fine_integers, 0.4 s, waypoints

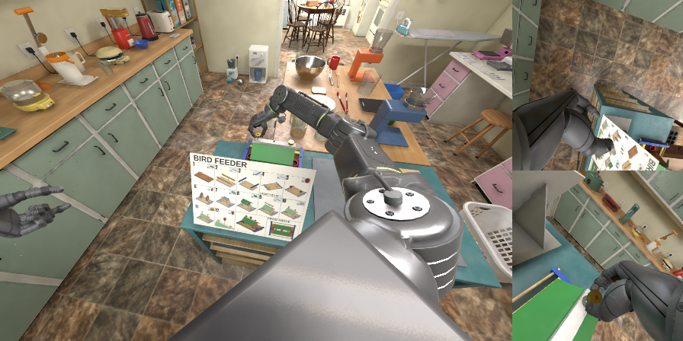R 596 -391 183, 0 0 -100, 64 77 0, 18, tips 13 24 104, 19 53 105, 6 55 105, -9 36 47, -18 35 43. L 505 201 355, 22 -89 -40, 2 -41 91, 25, tips 13 -13 105, 13 -66 106, 6 -37 62, -8 -34 56, -18 -33 50. Base. Head -35 52. Camera 116 -44 685, 50 -35 -79, -57 -82 0
59650,-39137,18268,-10708,-29513,-34,1797,1283,2367,10413,1936,5339,10491,575,5511,10527,-857,3608,4658,-1819,3495,4260,50455,20140,35539,19815,1598,2107,2532,1287,-1312,10452,1287,-6553,10567,552,-3655,6241,-842,-3382,5564,-1759,-3325,4988,0,0,0,-6112,9063

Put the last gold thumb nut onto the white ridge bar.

59764,-38974,17868,-10895,-29454,-8,340,1306,3226,10197,1870,5019,10397,558,4995,10328,-887,3548,4717,-1760,3400,4347,50528,20130,35500,19700,1727,2163,2540,1295,-1300,10453,1290,-6559,10565,550,-3654,6249,-840,-3384,5500,-1751,-3324,4993,-5,-6,-1,-6084,9065
